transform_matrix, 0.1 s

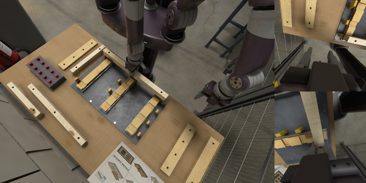R 265 83 112, 1 2 -100, -98 21 0, 28. L 299 460 231, 0 1 -100, -19 -98 -1, 55. Base. Camera 605 231 768, -34 -10 -93, -46 88 7
right matrix: -0.212 -0.977 0.006 0.265 -0.977 0.212 0.016 0.083 -0.016 -0.003 -1.000 0.112; gripper: 0.028
left matrix: 0.983 -0.185 -0.001 0.299 -0.185 -0.983 0.006 0.460 -0.002 -0.006 -1.000 0.231; gripper: 0.055
base: 0.000 0.000 0.000

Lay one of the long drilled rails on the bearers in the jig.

right matrix: -0.212 -0.977 0.006 0.265 -0.977 0.212 0.016 0.084 -0.017 -0.003 -1.000 0.110; gripper: 0.017
left matrix: 0.983 -0.185 -0.001 0.298 -0.185 -0.983 0.006 0.460 -0.003 -0.006 -1.000 0.231
